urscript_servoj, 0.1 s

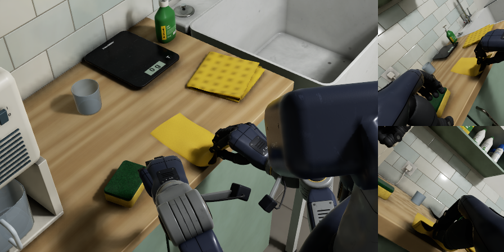R joints 70 -16 -22 111 77 -51 -80, 461 -333 913, 78 0 -63, 63 0 78, 0, tips 16 39 125, 21 51 126, 5 51 126, -12 47 122, -27 49 109. L joints -87 37 49 108 -23 -72 -12, 428 -144 981, 28 -20 -94, -77 54 -34, 45, tips 15 -17 124, 21 -77 125, 4 -77 125, -12 -77 121, -28 -80 109. Torso joints 565. Camera -29 312 1785, 47 -53 -70, -78 -63 -4
servoj([1.2264, -0.2746, -0.3763, 1.9391, 1.3368, -0.8864, -1.4025]) # right
rq_move(255) # right
set_thumb([0.016, 0.039, 0.125]) # right
set_index([0.021, 0.051, 0.126]) # right
set_middle([0.005, 0.051, 0.126]) # right
set_ring([-0.012, 0.047, 0.122]) # right
set_little([-0.027, 0.049, 0.109]) # right
servoj([-1.5179, 0.6505, 0.8601, 1.8792, -0.3951, -1.2635, -0.2120]) # left
rq_move(136) # left
set_thumb([0.015, -0.017, 0.124]) # left
set_index([0.021, -0.077, 0.125]) # left
set_middle([0.004, -0.077, 0.125]) # left
set_ring([-0.012, -0.077, 0.121]) # left
set_little([-0.028, -0.080, 0.109]) # left
set_torso([0.565])

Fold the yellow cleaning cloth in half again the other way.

servoj([1.1814, -0.1510, -0.4506, 1.9901, 1.0830, -0.8438, -1.0820]) # right
set_thumb([0.022, 0.086, 0.095]) # right
set_index([0.018, 0.023, 0.111]) # right
set_middle([0.005, 0.035, 0.117]) # right
set_thumb([0.015, -0.016, 0.124]) # left
set_index([0.021, -0.076, 0.125]) # left
